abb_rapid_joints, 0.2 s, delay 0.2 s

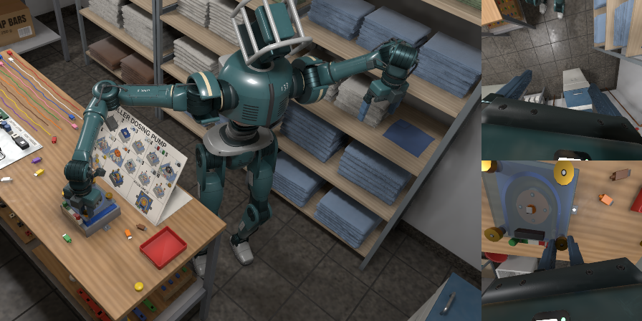R joints 97 117 -109 89 -93 77 -163, 183 -664 976, 1 -1 -100, 69 73 0, 22. L joints 141 41 -102 85 127 -115 48, 397 232 1390, 0 0 -100, 0 100 0, 110. Torso joints 496. Base. Camera 1124 -670 2206, -59 36 -72, 40 91 12
T_ROB_R: MoveAbsJ [96.9,116.7,-108.5,89.4,-93.2,77.1,-163.2], vmax, fine, tool0;
T_ROB_R: g_MoveTo 22.3;
T_ROB_L: MoveAbsJ [140.9,41.4,-101.6,84.8,127.2,-115.4,48.1], vmax, fine, tool0;
T_ROB_L: g_MoveTo 110.0;
Set_torso [495.8];
Set_base [0.0,0.0,0.0];

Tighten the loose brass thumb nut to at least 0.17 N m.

T_ROB_R: MoveAbsJ [98.2,116.9,-109.0,89.7,-94.2,78.1,-119.4], vmax, fine, tool0;
T_ROB_R: g_MoveTo 13.5;
T_ROB_L: MoveAbsJ [140.9,41.5,-101.6,84.8,127.2,-115.4,48.0], vmax, fine, tool0;
